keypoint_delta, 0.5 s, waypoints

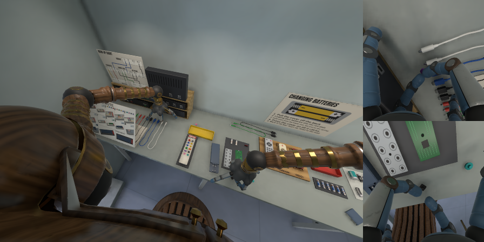R 326 798 189, 0 100 0, 17 0 -99, 16, tips 0 -18 162, 146 0 157, 0 18 163, -146 0 158. L -168 805 664, 0 100 0, 9 0 -100, 1, tips 0 10 163, 121 0 175, 0 -10 163, -125 0 173. Base. Head 20 52. Camera 837, 0 79 62, 100 0 0

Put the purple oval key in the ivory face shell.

R500500500501500495499500504t500500500i500500500m500500500r501500500 L506481487500501504501501495t500497498i500500500m500504497r494500496 B500500500 E499500
